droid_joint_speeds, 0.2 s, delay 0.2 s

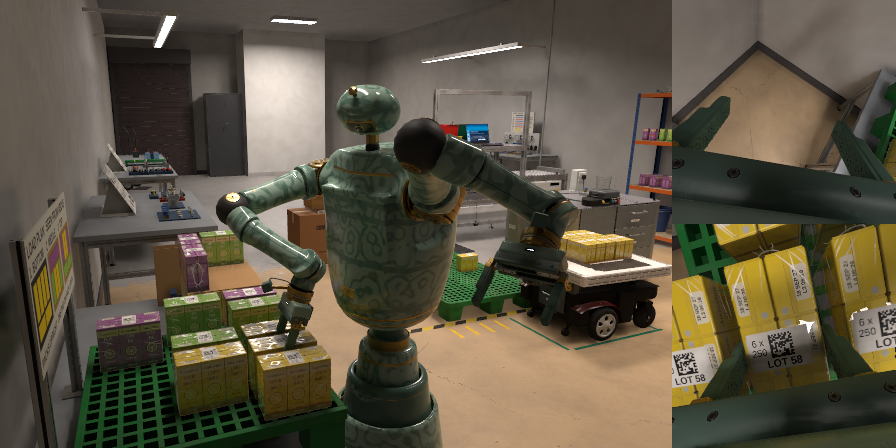R joints 88 4 -118 113 -157 97 104, 354 -3 260, 33 -7 -94, -23 -97 -1, 75. L joints 129 26 88 135 55 131 -18, 220 559 514, 74 16 -66, 21 -98 0, 110. Torso joints 322. Base. Camera 920 1043 838, -56 -80 -22, -82 57 0

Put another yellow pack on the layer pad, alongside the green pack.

[0.53, 0.09, 0.35, 0.35, 0.50, 0.18, -0.11, 0.43, -0.02, -0.02, 0.01, 0.01, 0.02, 0.00, 0.01, 0.00, 0.001, 0.000, 0.000, 0.00]
